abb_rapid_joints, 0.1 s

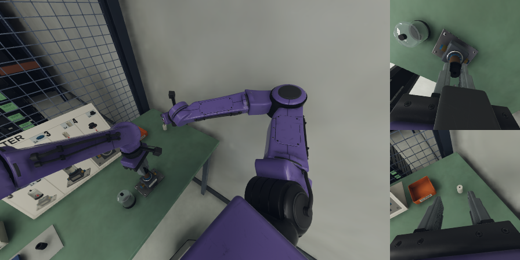R joints 132 63 46 120 -114 -65 -82, 600 -295 199, 80 -12 -59, -14 -99 0, 48. L joints 130 -9 48 83 -17 -70 114, 463 -75 117, 0 0 -100, 56 -83 0, 20. Torso joints 772. Base. Camera 112 -54 612, 54 -47 -69, -66 -75 0
T_ROB_R: MoveAbsJ [132.0,63.5,46.1,120.2,-114.2,-65.1,-81.9], vmax, fine, tool0;
T_ROB_R: g_MoveTo 48.4;
T_ROB_L: MoveAbsJ [129.9,-8.9,48.5,83.1,-16.7,-70.2,114.4], vmax, fine, tool0;
T_ROB_L: g_MoveTo 20.5;
Set_torso [771.8];
Set_base [0.0,0.0,0.0];

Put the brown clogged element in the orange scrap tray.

T_ROB_R: MoveAbsJ [131.5,62.2,46.0,123.4,-115.5,-68.3,-76.2], vmax, fine, tool0;
T_ROB_L: MoveAbsJ [131.4,-8.0,49.1,83.4,-15.5,-72.0,114.4], vmax, fine, tool0;
T_ROB_L: g_MoveTo 11.4;
